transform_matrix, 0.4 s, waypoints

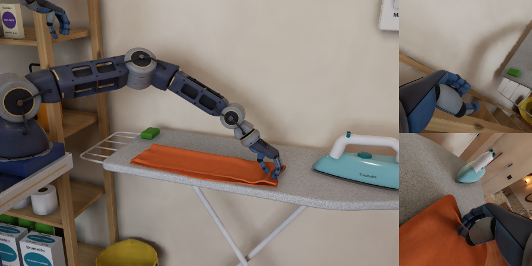R 548 -770 894, 0 -7 -100, 0 -100 7, 4, tips 15 37 99, 17 52 103, 3 56 103, -11 57 102. L 519 -54 1295, 17 -3 -99, -97 18 -17, 30, tips 13 -18 104, 18 -60 105, 3 -61 105, -11 -61 103. Camera -602 -962 1465, 88 32 -36, 35 -94 0
right matrix: 1.000 0.003 0.003 0.548 0.003 -0.997 -0.074 -0.770 0.003 0.074 -0.997 0.894; gripper: 0.004; thumb: 0.015 0.037 0.099; index: 0.017 0.052 0.103; middle: 0.003 0.056 0.103; ring: -0.011 0.057 0.102
left matrix: -0.178 -0.969 0.170 0.519 -0.984 0.175 -0.031 -0.054 0.000 -0.172 -0.985 1.295; gripper: 0.030; thumb: 0.013 -0.018 0.104; index: 0.018 -0.060 0.105; middle: 0.003 -0.061 0.105; ring: -0.011 -0.061 0.103

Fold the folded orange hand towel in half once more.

right matrix: 1.000 0.002 0.002 0.547 0.002 -0.997 -0.072 -0.770 0.002 0.072 -0.997 0.889; gripper: 0.009; thumb: 0.014 0.030 0.103; index: 0.017 0.050 0.104; middle: 0.003 0.052 0.104; ring: -0.011 0.050 0.103
left matrix: -0.178 -0.969 0.170 0.519 -0.984 0.175 -0.030 -0.054 0.000 -0.172 -0.985 1.295; index: 0.018 -0.061 0.105
